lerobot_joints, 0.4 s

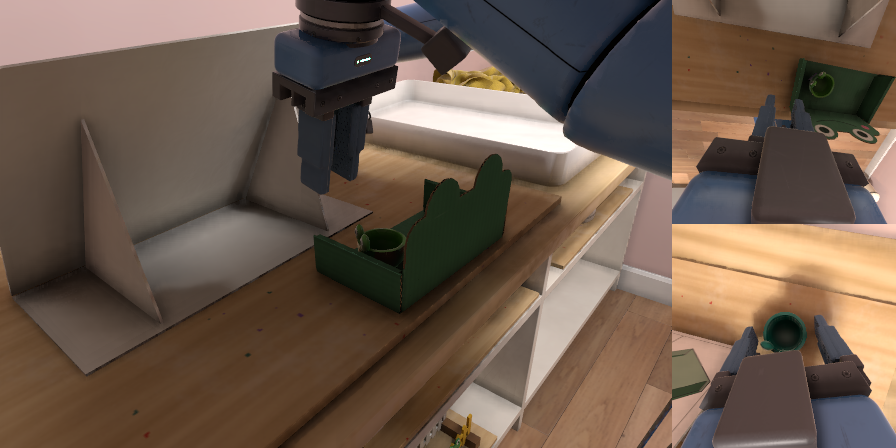R joints 17 28 51 16 -46 -28, 691 -356 43, 57 3 -82, 6 -100 0, 82. L joints -30 7 110 1 -105 8, 451 1 170, 17 -12 -98, -38 -92 4, 26. Torso joints 746. Base. Camera 277 388 333, 36 -81 -46, -92 -38 -4
{"right_j1.pos": 17.0, "right_j2.pos": 27.7, "right_j3.pos": 50.6, "right_j4.pos": 16.1, "right_j5.pos": -46.1, "right_j6.pos": -28.1, "right_grip.pos": 88, "left_j1.pos": -29.5, "left_j2.pos": 7.3, "left_j3.pos": 110.1, "left_j4.pos": 1.0, "left_j5.pos": -105.3, "left_j6.pos": 7.8, "left_grip.pos": 28, "t1.pos": 746.4, "forward.pos": 0.0, "left.pos": 0.0, "turn_left.pos": 0.0}

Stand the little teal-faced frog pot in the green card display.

{"right_j1.pos": 16.8, "right_j2.pos": 29.3, "right_j3.pos": 46.5, "right_j4.pos": 16.7, "right_j5.pos": -43.6, "right_j6.pos": -28.8, "right_grip.pos": 88, "left_j1.pos": -29.5, "left_j2.pos": 7.3, "left_j3.pos": 110.1, "left_j4.pos": 1.0, "left_j5.pos": -105.3, "left_j6.pos": 7.8, "left_grip.pos": 28, "t1.pos": 746.5, "forward.pos": -0.2, "left.pos": 0.1, "turn_left.pos": 0.0}
